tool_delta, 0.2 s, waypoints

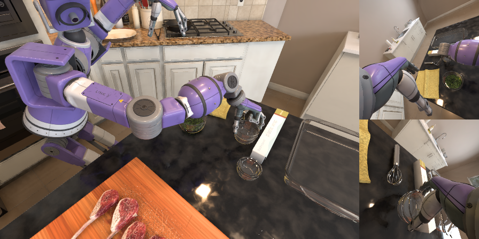R 270 494 493, 11 93 -36, 96 0 30, 89, tips 15 -6 124, 24 97 125, 6 98 126, -10 43 56. L -43 195 666, 0 100 0, -99 0 -12, 96, tips 15 12 123, 21 -106 124, 4 -106 125, -13 -107 122. Camera 553, 0 67 74, 100 -1 0

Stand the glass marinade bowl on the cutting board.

R500500500500500500507t500494499i500505500m500509500r500497506 L500500500
